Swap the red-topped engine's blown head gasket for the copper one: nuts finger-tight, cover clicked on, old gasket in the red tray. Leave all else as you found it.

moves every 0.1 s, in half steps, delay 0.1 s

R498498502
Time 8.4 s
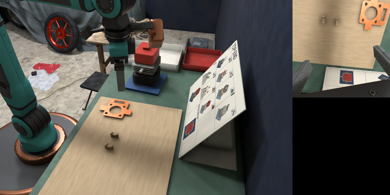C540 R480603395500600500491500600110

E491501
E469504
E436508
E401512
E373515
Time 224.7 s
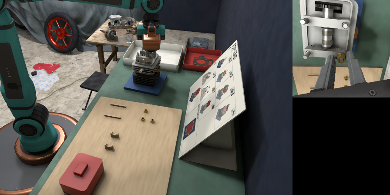C540 R504626471500600500600500509021

R498498500500354500500
R498498499500354500500
R497498501501354498500
R497498500501354499500
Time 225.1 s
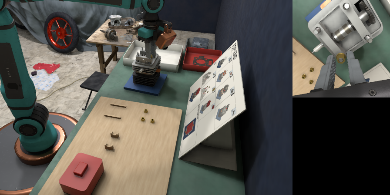C540 R504626472500600500553500585021

R497498499500354500500
R497496499499354498500
R500498500500354500500
R498498500500354500500
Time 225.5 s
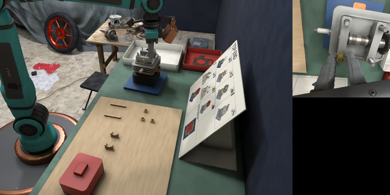C540 R504626472500600500485500599021

R498498500500354500500
R498498499500354500500
R498496499500354500500
R499498498500354500500
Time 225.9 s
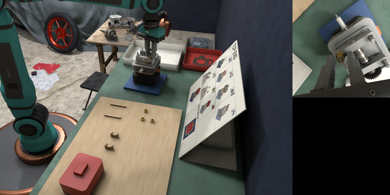C540 R504626472500600500413500549021

R500498500500354500500
R498498501500354500500
R498498500500354500500
R498498500500362502500
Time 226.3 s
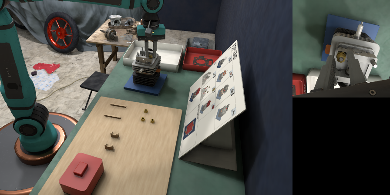C540 R504626472501600500402501480021

R498498499499374502500
R498498499500410500500
R498498499500448500485
R497496500
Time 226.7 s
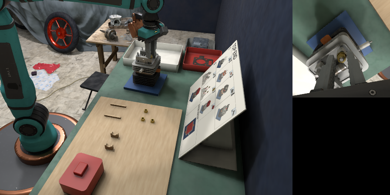C540 R504626472500600500434500425021

hold
hold
R498498501500502500500
R498498501500536500500
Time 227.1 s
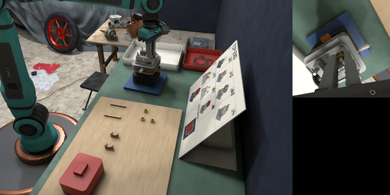C540 R504626471500600500438500421012

R498498501500580500500
R498498501500620500500
R500498500501638499500
R500498500501644498500
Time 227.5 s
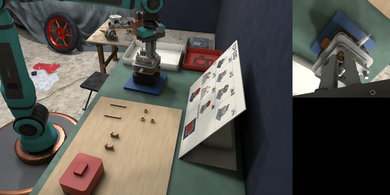C540 R504626471500600500407500463012

R498498499501646498500
R498498500500646498500
R498498500500646498500
R498498500500646500500
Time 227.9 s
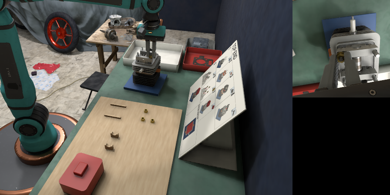C540 R504626471500600500405500533012

R498498501500646500500
R497498500500646500500
R497498500500646500500
R497498501500646500500
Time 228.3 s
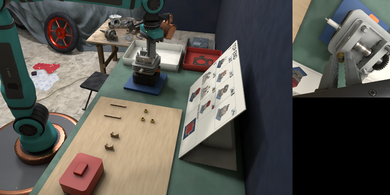C540 R505627471500600500459500591012

R497498501500646500500
R496498502500646500500
R496498502500646500500
R496498501500646500500
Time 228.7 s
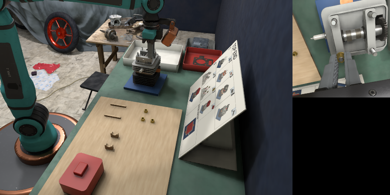C540 R505627471500600500547500588012

R496498502500646500500
R497498503500646500500
R498498503500646500500
R496498503500646500500
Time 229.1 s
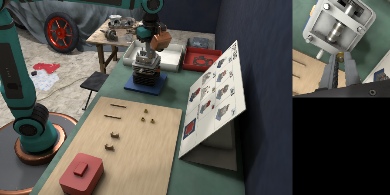C540 R504627471500600500593500536012

R497498503500646500500
R498498504500648500500
R498498502502646500500
R499498503502640499500
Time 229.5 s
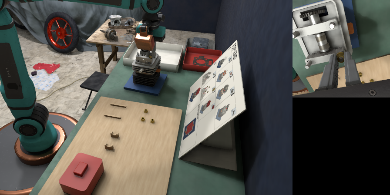C540 R504627471500600499590499457012

R499498503502630499500
R500498503503598500500
R499498502502560501500
hold
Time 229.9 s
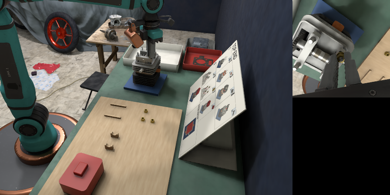C540 R504627471500600500541500409012

hold
hold
hold
R499498502501498498514
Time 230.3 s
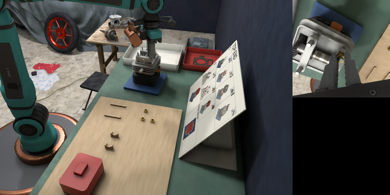C540 R504627471500600500537500407012

R499498502501498498509
hold
hold
R497496501500490500500
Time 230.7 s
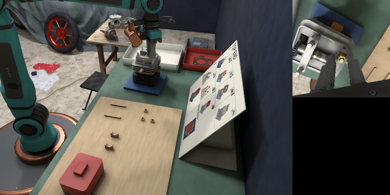C540 R504627472500600500537500407021

R498496499500450500500
R498496499500408500500
R498498499500374500500
R497498501500360500500
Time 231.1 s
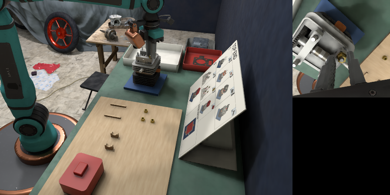C540 R504627471500600500570500428021

R499498501500354500500
R498498501500354500500
R498498501499354498500
R498498498500354498500
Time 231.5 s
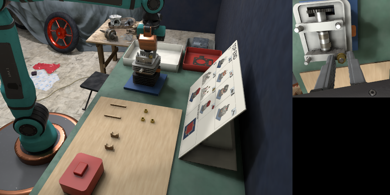C540 R504627472500600500600500491021

R498498498500354498500
R498498500500354500500
R498498499500354500500
R497498500500354500500
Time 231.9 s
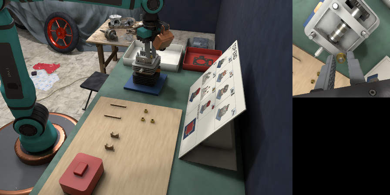C540 R504627472500600500575500566021

R497496500500354500500
R497496499500354500500
R498498501500354500500
R498498500500354500500
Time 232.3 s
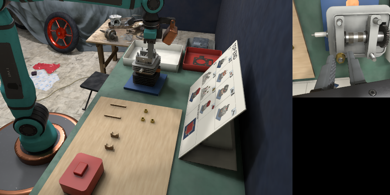C540 R504627472500600500493500600021

R498498500500354500500
R498498499500354500500
R498498499500354500500
R498498499500354500500
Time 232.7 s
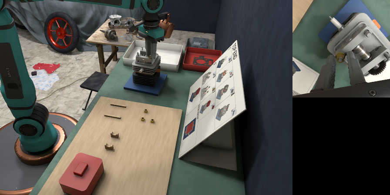C540 R504627472500600499430500571021

R499498498500354500500
R499498498501354502500
R499498498501354502500
R498498500500354500500
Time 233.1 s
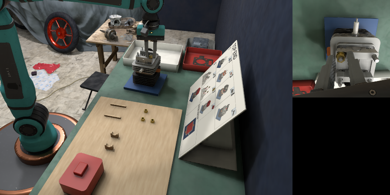C540 R504627472500600500400500498021

R498496500500362500500
R497496501500376500500
R498498499500414500500
R500498500500452500485
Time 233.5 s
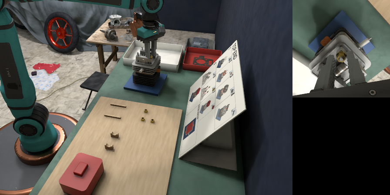C540 R504626472500600500428500430021

hold
hold
hold
R498498501500506500500
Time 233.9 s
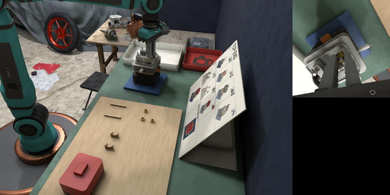C540 R504627471500600500438500421012

R498498501500542500500
R498498501500586500500
R498498501500622500500
R499498501501638499500
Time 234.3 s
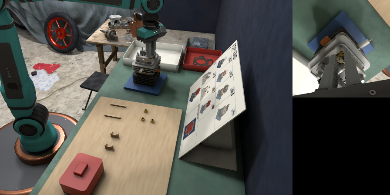C540 R504627471500600499415500448012

R499498502501644498500
R497498501501646498500
R498498500502646498500
R498498500502646498500
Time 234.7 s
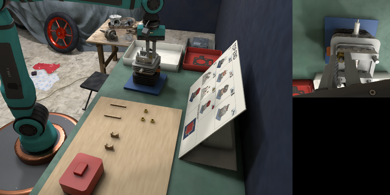C540 R504627471500600500403500525012

R498498501502646499500
R498498501500646500500
R498498501500646500500
R497498500500646500500
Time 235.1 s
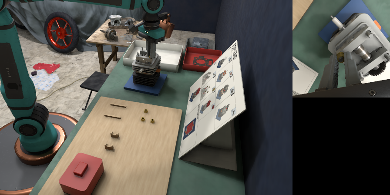C540 R505627471500600500443500582012

R497498501500646500500
R497498501500646500500
R498498502500646500500
R496498502500646500500
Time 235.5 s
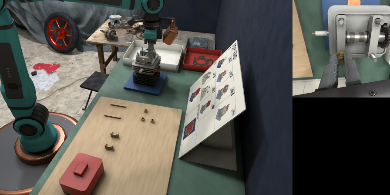C540 R505627471500600500520500598012

R497498503500646500500
R497498502500646500500
R497498503500646500500
R498498503500646500500
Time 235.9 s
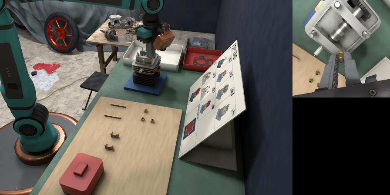C540 R504627471500600500585500552012

R496498503500646500500
R497498503500646500500
R498498502502646500500
R498498502502646500500
